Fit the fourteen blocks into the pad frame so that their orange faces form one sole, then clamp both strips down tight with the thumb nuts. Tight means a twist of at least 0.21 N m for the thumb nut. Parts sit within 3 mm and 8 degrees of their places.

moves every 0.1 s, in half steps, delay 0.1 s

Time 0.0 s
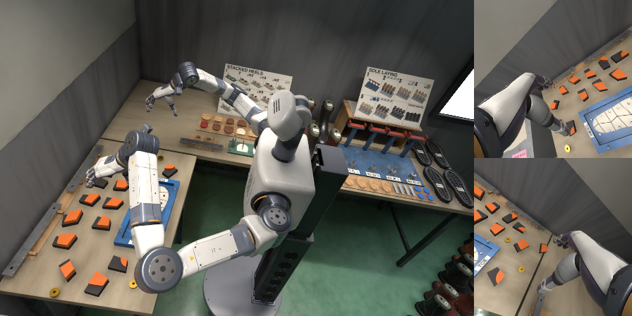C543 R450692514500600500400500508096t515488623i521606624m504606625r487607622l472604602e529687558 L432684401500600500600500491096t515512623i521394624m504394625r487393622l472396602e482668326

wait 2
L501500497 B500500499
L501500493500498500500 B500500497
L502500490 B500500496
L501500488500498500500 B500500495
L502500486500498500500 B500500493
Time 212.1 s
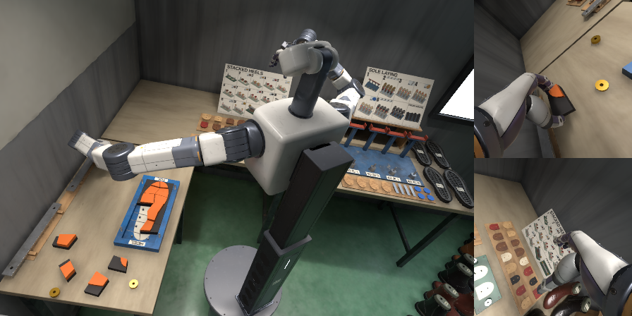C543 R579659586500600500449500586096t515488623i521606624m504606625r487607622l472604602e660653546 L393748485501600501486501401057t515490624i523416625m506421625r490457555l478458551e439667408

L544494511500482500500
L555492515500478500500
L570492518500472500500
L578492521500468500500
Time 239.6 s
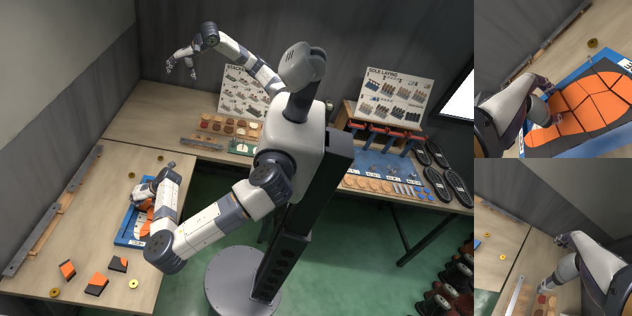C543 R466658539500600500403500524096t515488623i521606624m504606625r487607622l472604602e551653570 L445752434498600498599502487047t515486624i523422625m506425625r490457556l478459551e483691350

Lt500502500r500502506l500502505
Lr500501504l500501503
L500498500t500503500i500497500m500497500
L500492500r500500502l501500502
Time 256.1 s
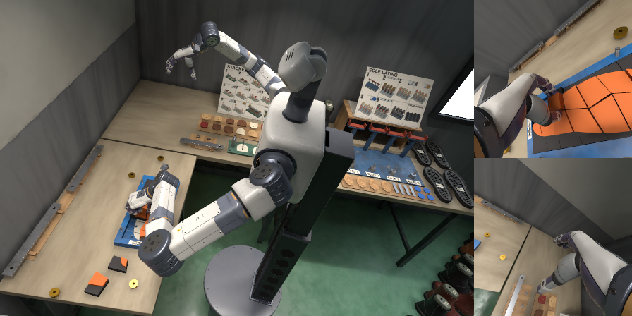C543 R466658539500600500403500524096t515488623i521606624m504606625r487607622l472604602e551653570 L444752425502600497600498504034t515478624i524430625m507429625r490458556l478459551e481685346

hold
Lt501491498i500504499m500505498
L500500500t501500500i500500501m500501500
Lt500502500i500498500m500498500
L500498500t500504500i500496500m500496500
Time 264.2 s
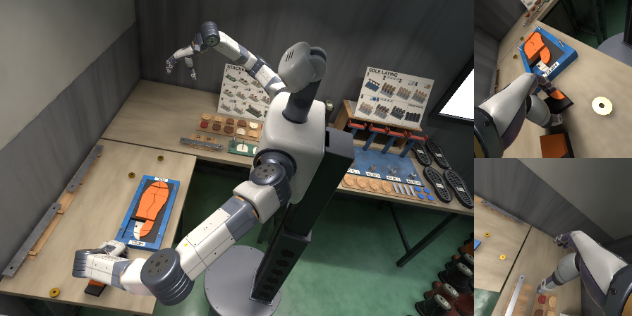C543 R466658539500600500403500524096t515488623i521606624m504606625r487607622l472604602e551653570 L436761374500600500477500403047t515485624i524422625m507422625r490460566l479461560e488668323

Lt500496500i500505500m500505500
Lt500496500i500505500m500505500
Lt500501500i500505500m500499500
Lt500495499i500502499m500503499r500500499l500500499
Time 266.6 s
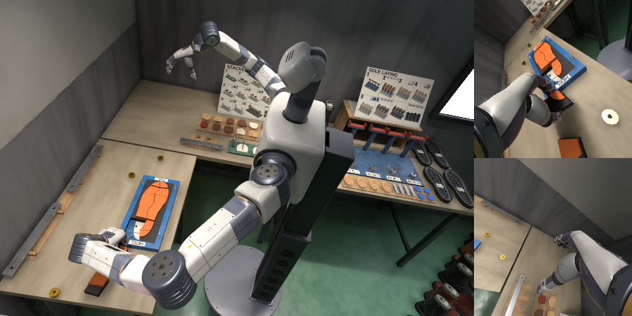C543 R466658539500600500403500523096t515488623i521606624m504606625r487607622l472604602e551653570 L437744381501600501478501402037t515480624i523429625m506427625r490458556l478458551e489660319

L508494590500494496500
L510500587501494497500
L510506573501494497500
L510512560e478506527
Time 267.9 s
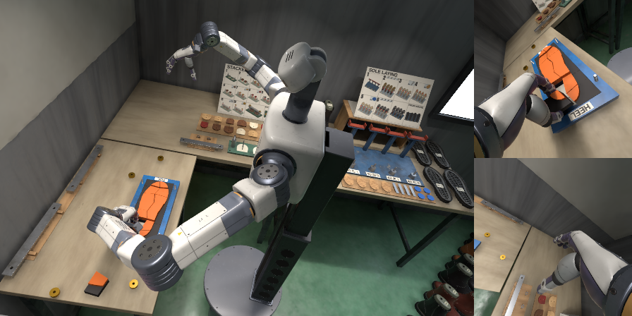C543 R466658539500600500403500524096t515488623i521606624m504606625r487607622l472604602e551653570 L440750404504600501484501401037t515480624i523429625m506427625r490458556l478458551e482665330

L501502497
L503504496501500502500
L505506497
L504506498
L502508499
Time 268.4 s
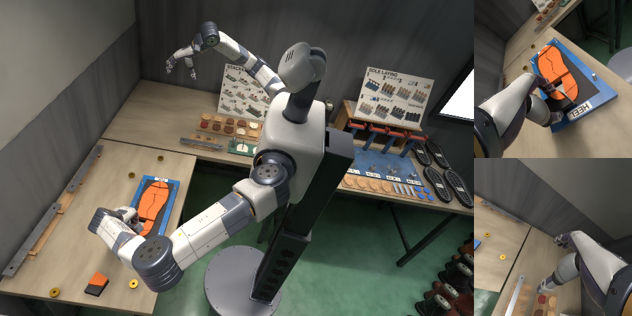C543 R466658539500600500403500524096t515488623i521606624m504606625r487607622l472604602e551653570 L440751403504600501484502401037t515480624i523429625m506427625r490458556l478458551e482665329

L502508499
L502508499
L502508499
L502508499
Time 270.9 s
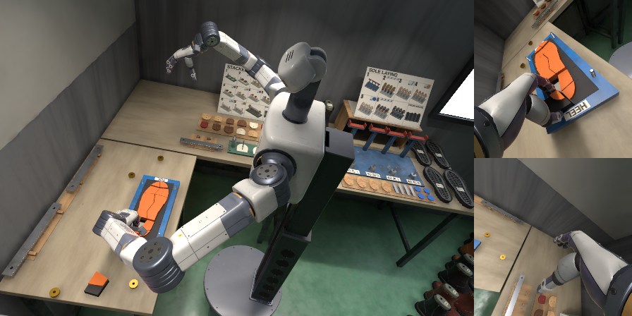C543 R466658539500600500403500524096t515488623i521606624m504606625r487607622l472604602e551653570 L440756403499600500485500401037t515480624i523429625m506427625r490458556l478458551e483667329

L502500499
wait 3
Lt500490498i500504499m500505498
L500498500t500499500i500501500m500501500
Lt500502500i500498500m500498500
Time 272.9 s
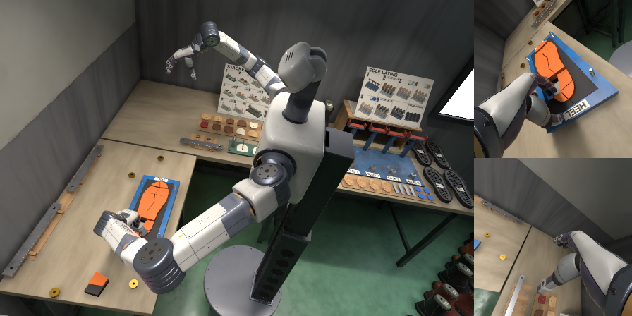C543 R466658539500600500403500524096t515488623i521606624m504606625r487607622l472604602e551653570 L441756403499600500485500401054t515488624i524418625m506418625r490459566l479461559e483667329

L500476500e499482494
L498466501
L496464496500490500500
L497468490500480500500
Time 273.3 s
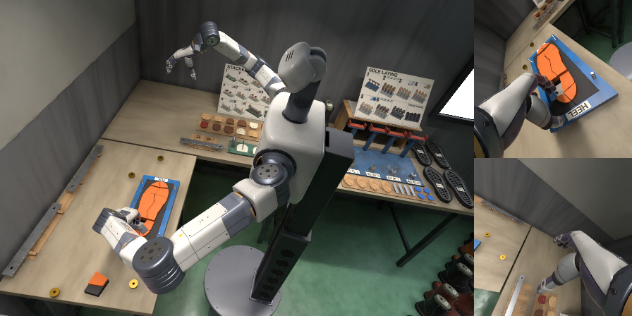C543 R466658539500600500403500524096t515488623i521606624m504606625r487607622l472604602e551653570 L440751403498600500485500401060t515491624i524416625m506415625r490460566l479461559e483664328

L496476484502470499500
L495484480502466499500
L493492477500462500500
L492494479500462500500e514476479
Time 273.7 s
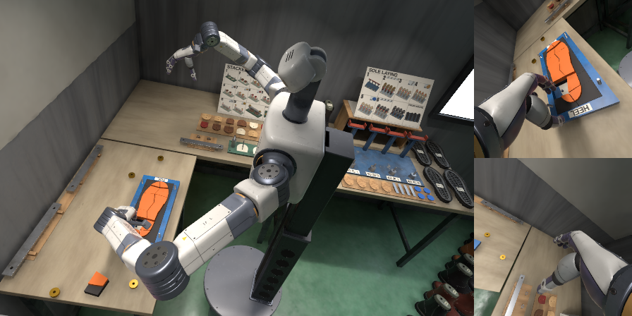C543 R466658539500600500403500524096t515488623i521606624m504606625r487607622l472604602e551653570 L439746400499600500507500400060t515491624i524416625m506415625r490460566l479461559e487659321

L493496481500460500500
L493496481500460500500
L494498479502462499500
L493498477502462499500
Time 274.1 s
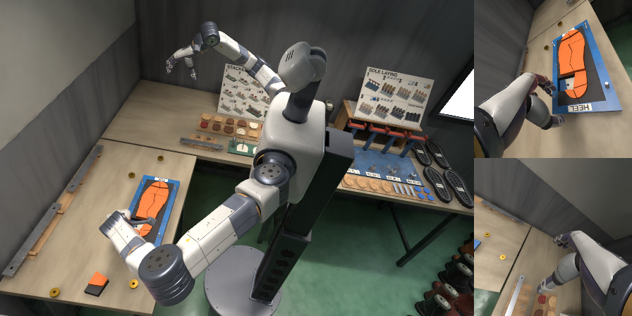C543 R466659539500600500403500524096t515488623i521606624m504606625r487607622l472604602e551653570 L438745396499600500534500406060t515491624i524416625m506415625r490460566l479461559e490655318

L492498479500462500500
L492498479500460500500
L492500479500460500500
L494502479500460500500
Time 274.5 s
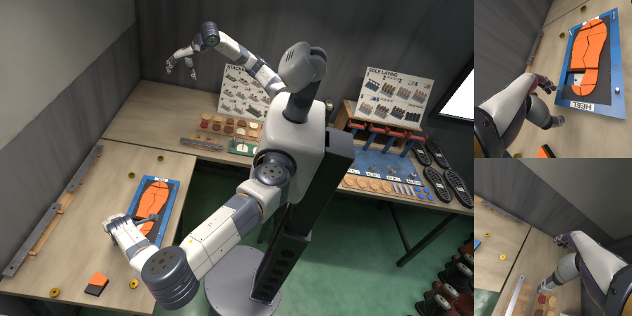C543 R466659539500600500403500524096t515488623i521606624m504606625r487607622l472604602e551653570 L436745391499600500559501419060t515491624i524416625m506415625r490460566l479461559e492653315

L492500479500460500500
L492500479500460500500
L490500480501460502500
L492500479501460502500
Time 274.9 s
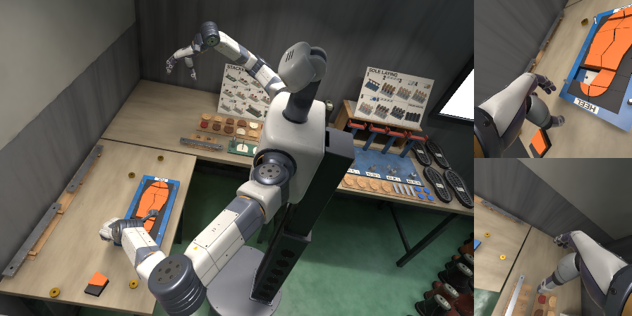C543 R466658539500600500403500524096t515488623i521606624m504606625r487607622l472604602e551653570 L434745387499600500579501439060t515491624i524416625m506415625r490460566l479461559e496657313

L493500481500460500500
L495500480500460500500
L495500480500462500500
L494502479500462500500
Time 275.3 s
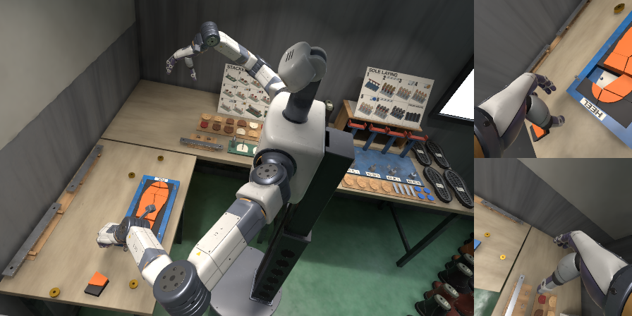C543 R466658539500600500403500524096t515488623i521606624m504606625r487607622l472604602e551653570 L433745382499600500593501463060t515491624i524416625m506415625r490460566l479461559e498660312

L491502478500460500500e497504504
L492500479500462500500
L495500487500476500500
L500502496500490500500
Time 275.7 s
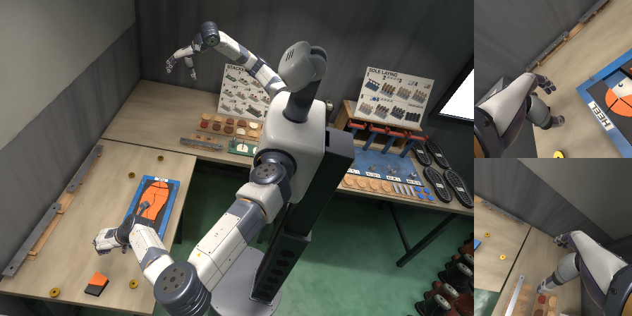C543 R466658539500600500403500524096t515488623i521606624m504606625r487607622l472604602e552652570 L431745378498600500599502489060t515491624i524416625m506415625r490460566l479461559e498661312

hold
L500500500
hold
L498498496498494501500
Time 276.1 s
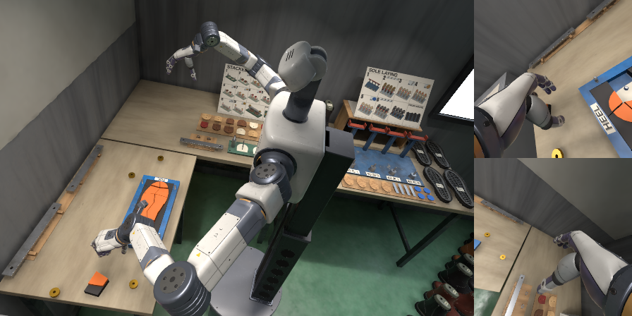C543 R466658539500600500403500524096t515488623i521606624m504606625r487607622l472604602e552652570 L431745378498600500600502491060t515491624i524416625m506415625r490460566l479461559e498661312

L495498489500478500500
L494500483500466500500
L492500479500462500500
L493500481500462500500
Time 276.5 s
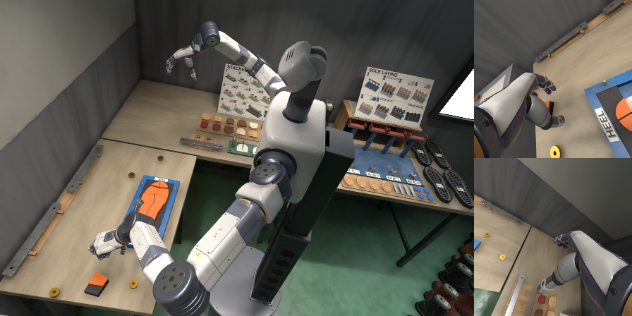C543 R466658539500600500403500524096t515488623i521606624m504606625r487607622l472604602e552652570 L430745374498600500599502511060t515491624i524416625m506415625r490460566l479461559e497662314

L493500481500460500500
L493500481498460501500
L492500479498460501500e483506515
L493500481500462500500
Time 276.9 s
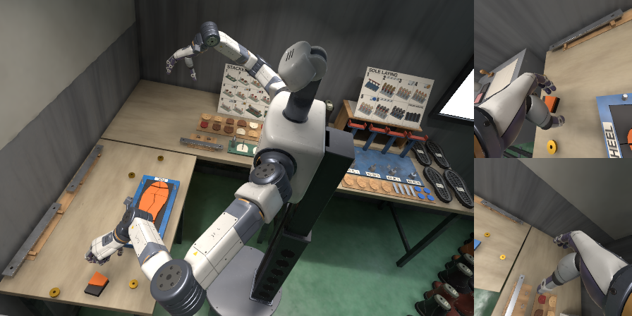C543 R466658539500600500403500524096t515488623i521606624m504606625r487607622l472604602e552652570 L429745371498600499593502536060t515491624i524416625m506415625r490460566l479461559e496664315

L492498479500462500500
L494500479500462500500
L494502479498462501500
L494504479498460501500
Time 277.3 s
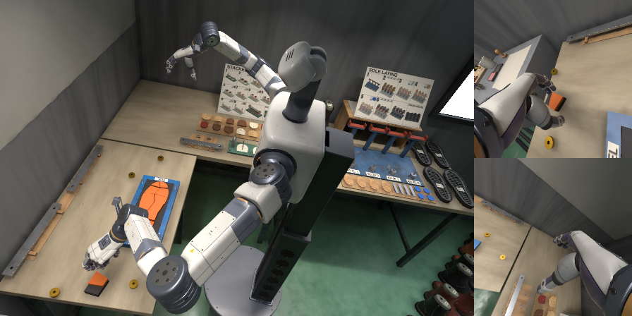C543 R466658539500600500403500524096t515488623i521606624m504606625r487607622l472604602e551652570 L428745366498600499578502563060t515491624i524416625m506415625r490460566l479461559e492666319

L492502479498460501500
L492502479500462500500
L492502479500462500500e482506518
L492504479499462498500
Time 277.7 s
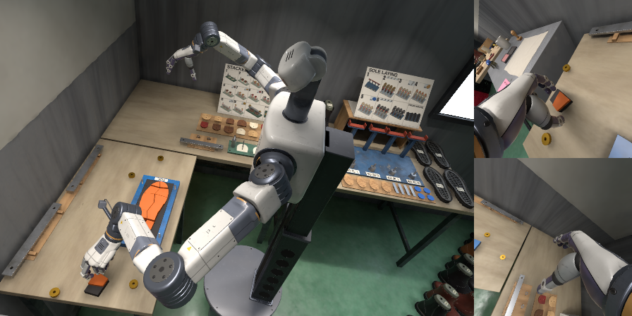C543 R466659539500600500403500524096t515488623i521606624m504606625r487607622l472604602e551653570 L426746361498600498557503582060t515491624i524416625m506415625r490460566l479461559e490668322

L492506479499462498500
L493508481500462500500
L495512480498466501500
L495518487498474501500
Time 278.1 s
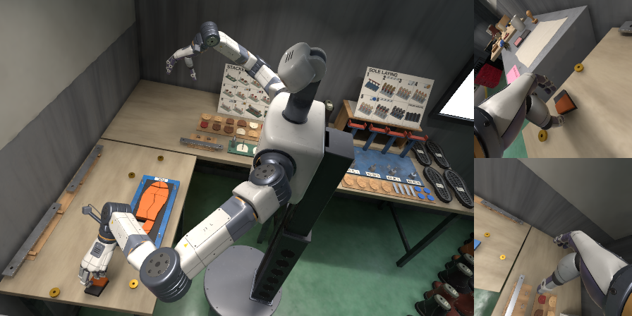C543 R466658539500600500403500524096t515488623i521606624m504606625r487607622l472604602e551653570 L425747357499600497534503594060t515491624i524416625m506415625r490460566l479461559e487671326

L498528492500486500500
L498530496500494500500
L499524498
L500516500
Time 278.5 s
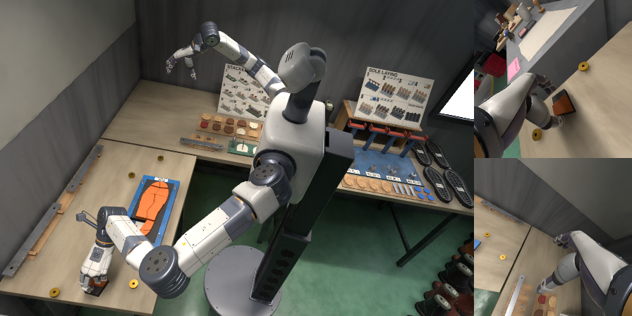C543 R466658539500600500403500523096t515488623i521606624m504606625r487607622l472604602e551653570 L424752356499600497527503596060t515491624i524416625m506415625r490460566l479461559e486674328

hold
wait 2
Lt501497500i500501500m500501500
L499502503t501491500i500504500m500504499r500500499l500500499
L499504503t500497500i500501500m500501500r501500500l500500501
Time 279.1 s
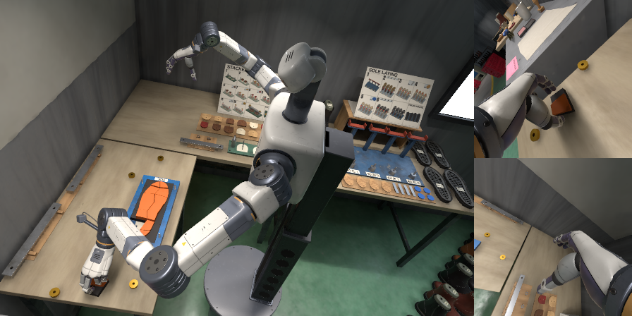C543 R466658539500600500403500524096t515488623i521606624m504606625r487607622l472604602e551653570 L424753356499600497527503596060t515490624i524416625m506415625r490460566l479461559e486674329

L499508503t500492500i500504500m500504500r500500499l500500499
L499510503t500502500i500502500m500502500r500500501l500500501
L499510503t500502500
L501510502
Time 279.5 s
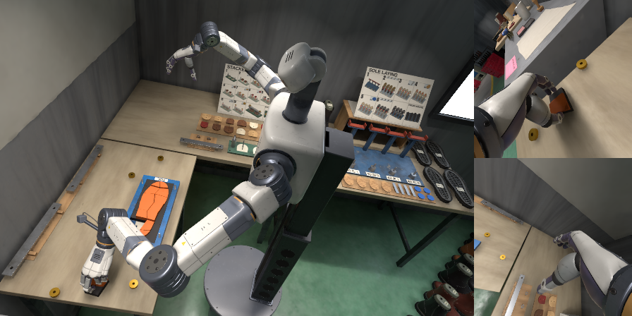C543 R466658539500600500403500524096t515488623i521606624m504606625r487607622l472604602e551653570 L424755357499600497527503596050t515484624i524420625m506420625r490460566l478461559e486675330

L503512501
L503512501r500500499
L500510500
L500510500498502501500
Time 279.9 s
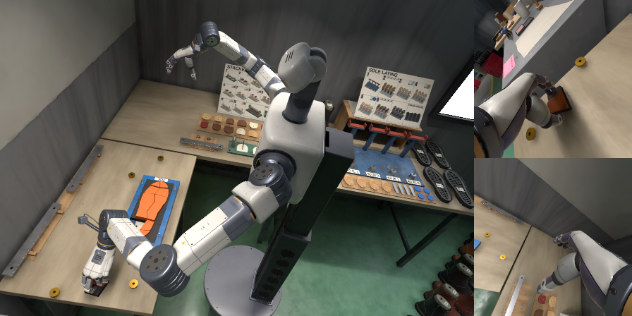C543 R466658539500600500403500524096t515488623i521606624m504606625r487607622l472604602e551653570 L424757357499600497527503596052t515486624i524420625m506420625r490460566l478461560e486676330

hold
L498504501500500500500
hold
hold
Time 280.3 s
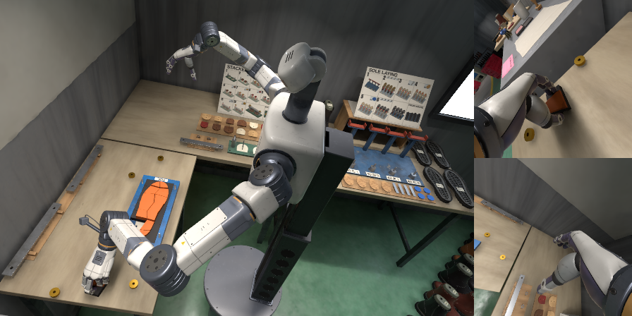C543 R466658539500600500403500524096t515488623i521606624m504606625r487607622l472604602e551653570 L424759357499600496528504596052t515486624i524420625m506420625r490460566l478461560e486677331

hold
Lt500495500i500505500m500505500
hold
Lt500495500i500505500m500504500
Lt500496500i500505500m500504500
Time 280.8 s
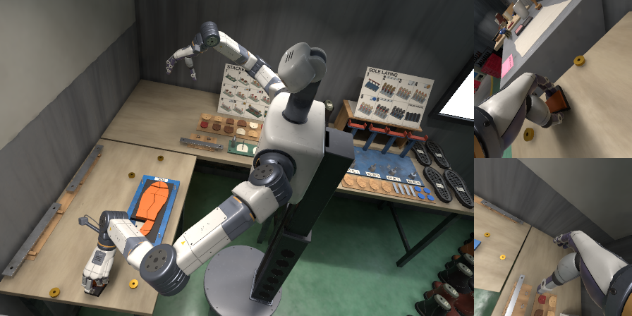C543 R466658539500600500403500524096t515488623i521606624m504606625r487607622l472604602e551653570 L424759357499600496528504596043t515482624i524424625m506424625r490460566l478461560e486677331

Lt500496500i500499500m500504500
L500500500t500496500i500499500m500504500
Lt500496500m500504500
Lt500499500m500499500
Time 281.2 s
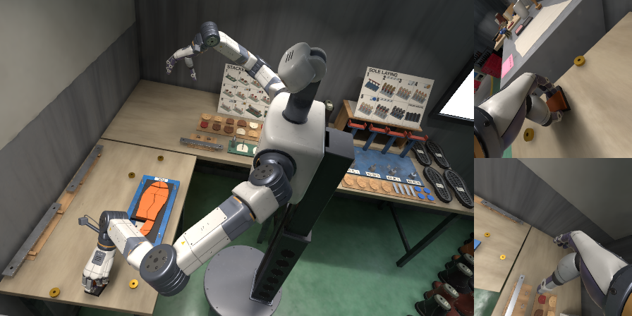C543 R466658539500600500403500524096t515488623i521606624m504606625r487607622l472604602e551653570 L424758357499600496528504596037t515478624i524424625m506428625r490460566l478461560e486677331

Lt500495499i500503499m500502499l501500499
Lt501489497i499506499m500505498r500500497l501500497
Lt501484496i499508499m500509498
Lr500500497l501500497
Lt501485497i500508499r500500497l500500497
hold
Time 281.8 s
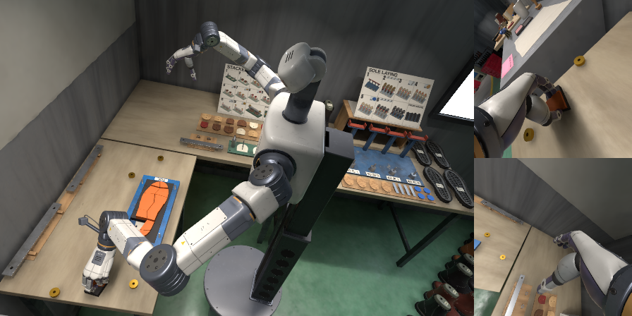C543 R466658539500600500403500524096t515488623i521606624m504606625r487607622l472604602e551653570 L424759357499600496528504596033t515476624i523426625m507429625r490460562l479461556e486677331

Lr500500497l500500498
Lr500499497l500499498
hold
Lr500499498l500499498
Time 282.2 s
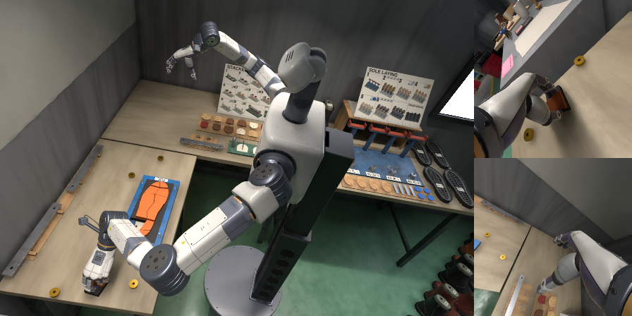C543 R466658539500600500403500524096t515488623i521606624m504606625r487607622l472604602e551653570 L424759357499600496528504596033t515476624i524426625m507429625r490459558l479460553e486677331

hold
hold
L500496500r500499499l500499499e497490499
L500490500
L498478501
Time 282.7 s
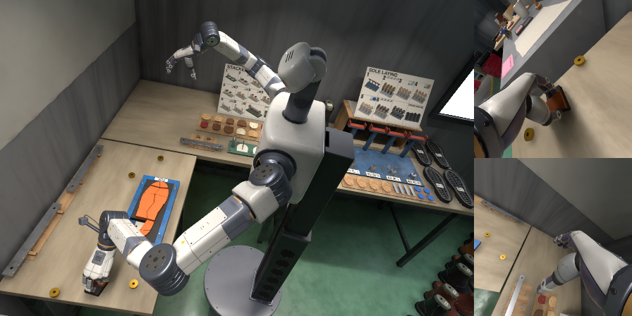C543 R466658539500600500403500524096t515488623i521606624m504606625r487607622l472604602e551653570 L424758357499600496528504596033t515476624i524426625m507429625r490458557l478458551e485675331

L500468500m499508497r499499499
L498454501
L499446498
L503444510500508500500
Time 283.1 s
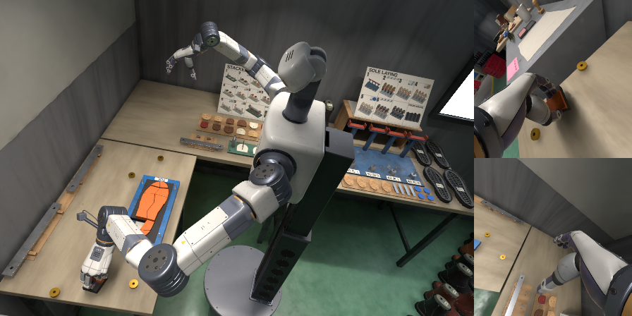C543 R466658539500600500403500524096t515488623i521606624m504606625r487607622l472604602e551653570 L424749357499600496528504596033t515476624i524427625m506430625r490458556l478458551e486672328

L509448522500518500500
L514462536499528498500
L517480547501536497500
L521494554501538497500e499492498
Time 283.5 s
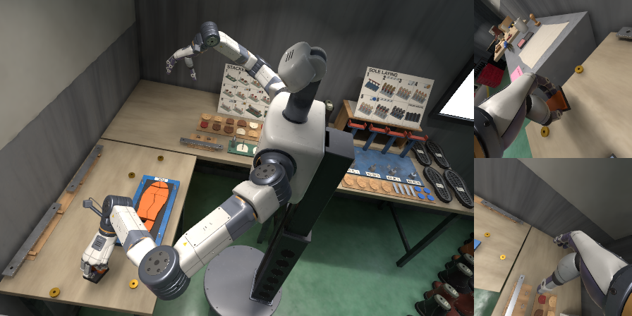C543 R466658539500600500403500524096t515488623i521606624m504606625r487607622l472604602e551653570 L426741364499600497545503589033t515476624i524427625m506430625r490458556l478458551e487669326

L522498556501538497500
L519500555502538499500
L519502555502540499500
L518500554499540498500
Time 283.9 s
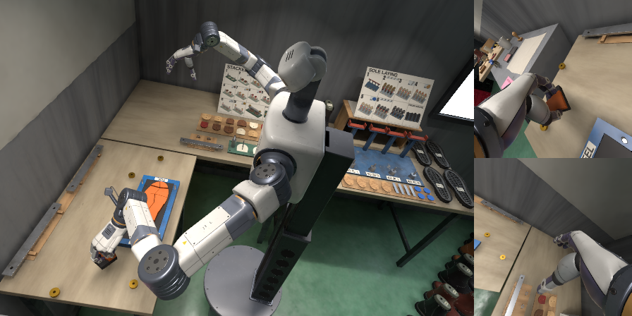C543 R466659539500600500403500524096t515488623i521606624m504606625r487607622l472604602e551653570 L430741375499600498568502574033t515476624i524427625m506430625r490458556l478458551e486669326

L518498554499538498500
L518498554501538497500
L519498555502540499500e494494505
L521498554502540499500
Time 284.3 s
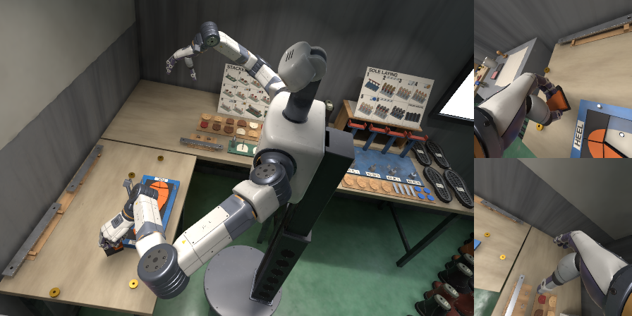C543 R466658539500600500403500524096t515488623i521606624m504606625r487607622l472604602e551652570 L434741386500600497585501552033t515476624i524427625m506430625r490458556l478458551e485669327

L521498554499540498500
L521500554499538498500
L518500554499538498500
L518500554501538497500
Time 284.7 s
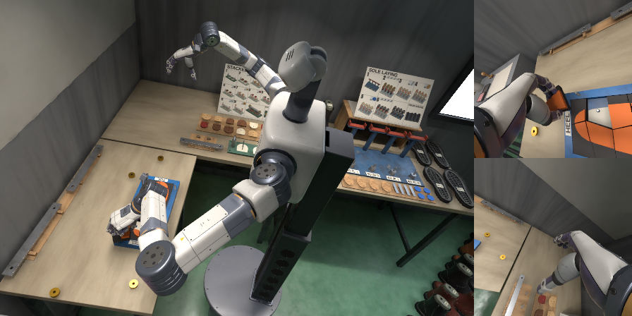C543 R466658539500600500403500524096t515488623i521606624m504606625r487607622l472604602e551652570 L438741398500600497596501526033t515476624i524427625m506430625r490458556l478458551e484669329

L518500554499538498500e488496513
L517502552500538500500
L515502548500534500500
L515504542499530498500
